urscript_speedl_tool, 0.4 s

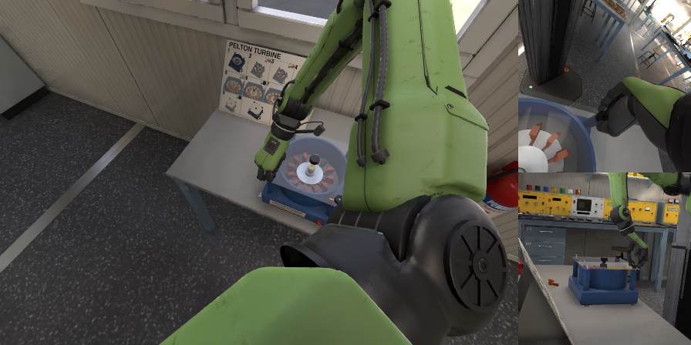R 41 572 363, 4 99 9, -65 10 -75, 17, tips 15 30 124, 24 62 126, 6 62 125, -10 43 56. Base. Head -37 57. Camera 748, 0 84 54, 100 0 0

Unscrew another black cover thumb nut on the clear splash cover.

speedl(in_tool([0.000, 0.000, 0.000, 0.00, 0.00, 0.00]), a=5)
rq_move(195)
set_thumb([-0.007, -0.053, 0.016])
set_index([0.005, 0.039, 0.011])
set_middle([0.000, 0.038, 0.014])
set_ring([0.000, 0.000, 0.000])
set_base([0.000, 0.000, 0.000])
set_head([0.00, 0.00])
